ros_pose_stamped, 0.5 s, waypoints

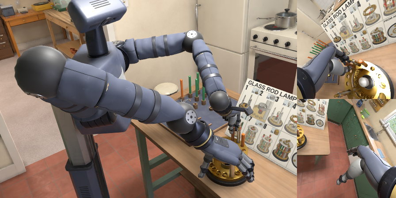R 413 -372 340, 0 0 -100, 100 0 0, 96, tips 15 -12 123, 21 106 124, 4 106 125, -13 107 122, -28 104 102. L 538 32 177, 1 3 -100, -58 -82 -3, 8, tips 15 -34 125, 24 -58 126, 6 -56 126, -10 -43 56, -22 -42 51. Base. Camera 287 -917 892, -8 87 -49, 99 3 -11
right_pose: {position: {x: 0.4134, y: -0.3722, z: 0.3401}, orientation: {x: -0.707, y: -0.707, z: 0.000, w: 0.001}}
right_gripper: {position: 0.0960}
right_thumb: {thumb_x: 0.0149, thumb_y: -0.0119, thumb_z: 0.1231}
right_index: {index_x: 0.0211, index_y: 0.1056, index_z: 0.1242}
right_middle: {middle_x: 0.0039, middle_y: 0.1062, middle_z: 0.1253}
right_ring: {ring_x: -0.0126, ring_y: 0.1067, ring_z: 0.1216}
right_little: {little_x: -0.0282, little_y: 0.1044, little_z: 0.1022}
left_pose: {position: {x: 0.5379, y: 0.0320, z: 0.1769}, orientation: {x: -0.953, y: 0.304, z: -0.001, w: 0.014}}
left_gripper: {position: 0.0077}
left_thumb: {thumb_x: 0.0149, thumb_y: -0.0344, thumb_z: 0.1250}
left_index: {index_x: 0.0240, index_y: -0.0578, index_z: 0.1260}
left_middle: {middle_x: 0.0055, middle_y: -0.0563, middle_z: 0.1259}
left_ring: {ring_x: -0.0103, ring_y: -0.0426, ring_z: 0.0560}
left_little: {little_x: -0.0220, little_y: -0.0419, little_z: 0.0508}
base: {forward: 0.0000, left: 0.0000, turn_left: 0.000}

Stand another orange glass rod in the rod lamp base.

right_pose: {position: {x: 0.4134, y: -0.3722, z: 0.3400}, orientation: {x: -0.707, y: -0.707, z: 0.000, w: 0.000}}
left_pose: {position: {x: 0.5379, y: 0.0321, z: 0.1768}, orientation: {x: -0.953, y: 0.304, z: -0.001, w: 0.014}}
left_gripper: {position: 0.0306}
left_thumb: {thumb_x: 0.0148, thumb_y: -0.0237, thumb_z: 0.1245}
left_index: {index_x: 0.0239, index_y: -0.0699, index_z: 0.1254}
left_middle: {middle_x: 0.0055, middle_y: -0.0700, middle_z: 0.1257}
left_ring: {ring_x: -0.0102, ring_y: -0.0403, ring_z: 0.0619}
left_little: {little_x: -0.0216, little_y: -0.0399, little_z: 0.0544}
